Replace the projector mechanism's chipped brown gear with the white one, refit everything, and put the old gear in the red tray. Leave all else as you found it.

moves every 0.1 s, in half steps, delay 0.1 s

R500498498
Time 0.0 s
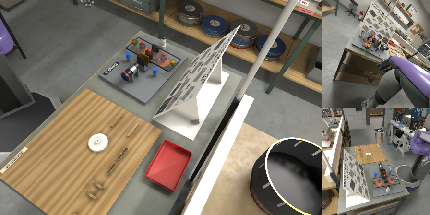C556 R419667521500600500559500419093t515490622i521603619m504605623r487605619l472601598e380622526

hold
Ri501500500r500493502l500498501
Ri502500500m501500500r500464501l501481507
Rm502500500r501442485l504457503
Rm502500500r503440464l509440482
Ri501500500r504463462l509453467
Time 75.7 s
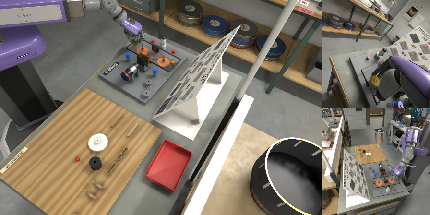C556 R480694481498600499600502503021t516529621i524564623m506566623r492529566l483531557e429642468

R502498498504380500500
R502498498504376500500t499514496
R502500498504374500500
R502500498504382500500t499508498i500497499m500497499r500500499
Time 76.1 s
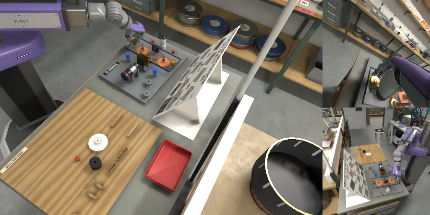C556 R480694481499600498568502574021t516529621i523564623m505566622r492528565l483531556e439642454

R504498500504402500500t500501500i500499500m500499500r499500500
R504498500502442500500t500500499i500501500m500501500r500500501
R502500500502502502500t499500500r500500499
R500500500500556502500t498500499i500501500m500502500r500500499
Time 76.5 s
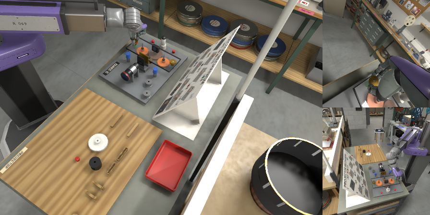C556 R480694481501600500509500600024t518527622i524565623m505566622r492528565l483531556e456642449

R498498500500596500500i500501500m500502500
R496498500500614500500t499497500i500505500m500505500
R496498498500624498500t499494500i499509500m500507500r500501505l500500506
R498498500500624498500t499493500i500507500r500501506l500500505
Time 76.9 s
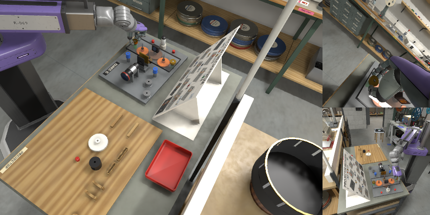C556 R480694481499600499558501581028t516525621i524567623m506569622r492528565l483531557e443642452

R498496500500620496500t499496500l500501509
R498496502500620496500t500499500r500501503l500500505
R500496500498620498500m501501500r500501503
R502496500498624498500r500501503l500500502
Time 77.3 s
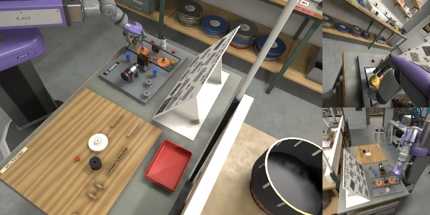C556 R480695481499600501599501514040t515519621i524574623m506574622r492530572l483531564e429642465

R502496500496624498500r499501503l500501502
R500496500496624498500t500502500i500498500m500498500r499501504l500502505
R500498498496624500500t500506501i500496501m499497501
R500498498498618500500t500504500i500496500
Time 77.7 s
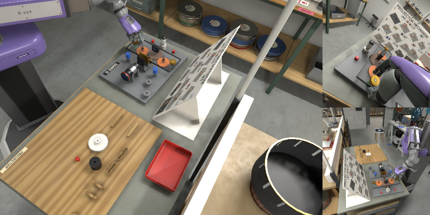C556 R480694481500600501577501437039t515520621i524574623m507574622r491531576l482532567e434642484

R500498500498600500500t500504500i500495500m500496500l500500502
R500496500498562502500t500504500i500495500m500495500
R500496500498506502500m500495500
R500498498498450502500t500501500i500497500m501500500
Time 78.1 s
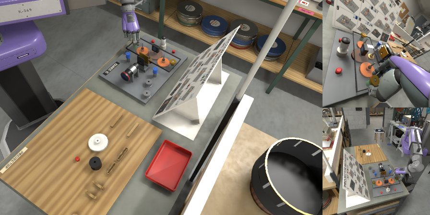C556 R480694481501600501522500403028t515525622i524568623m506569623r491532579l482532570e448642495

R498498498500408500500t500503499i499495499m500498499r500500498l500500499
R498498498500386500500t500509497i499493498m500495498r501499496l501499497
R498498498500378500500t501513496i499492498m499493498l502499496
R498498498500376500500t501516494i499490497m500492497r500499496l502499496
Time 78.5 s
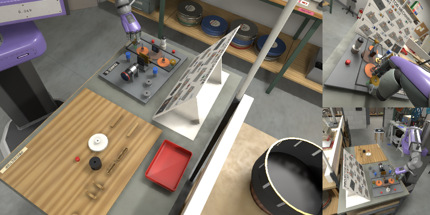C556 R480694481499600500567501425023t516528621i524565623m506567622r491531578l482532569e437642487

R498498496502374498500t501519493i498489497m500491497r500499496l502499496
R498498496504376498500r500499496l501499496
R500498496504380498500t500520492i498488497m500490496r500499496l501499496
R500498496502382498500t500519493m500491497r500499496l500500497
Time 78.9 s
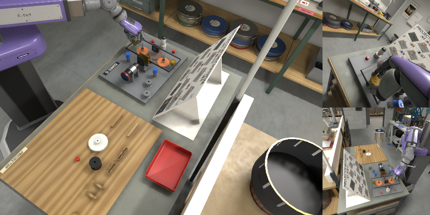C556 R480694481499600499600501499020t517530621i523564622m506566622r492530573l484530563e429642469

R502498496502380498500t500518494i499489498r500499496l500500497
R502498496502376500500t499516495i499491498m499493498r500499496
R502498496504374502500t499514495i499493498m499494498r500499496l500500498
R504498498504382502500t499509498i499496499m500497499r500500498
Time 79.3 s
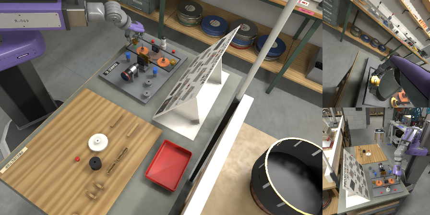C556 R480694481500600498570501571020t517529621i524563623m506565622r492529569l484530559e438642454

R504498498504398502500t500502500i500499500m501499500r500500501l500500501
R504500498502422500500t499500500i500501500m501501500
R502500498502456500500
Rt498500499m500502500
